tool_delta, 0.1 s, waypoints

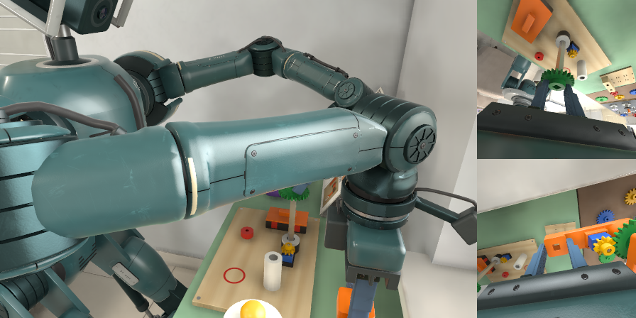R 138 320 296, 0 100 0, -25 0 -97, 39. L 117 350 629, -53 84 -15, 26 0 -96, 30. Base. Camera 1253, 0 42 91, 100 0 0

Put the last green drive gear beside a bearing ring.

R499500498499500500490 L503498504501500500491 B499500500
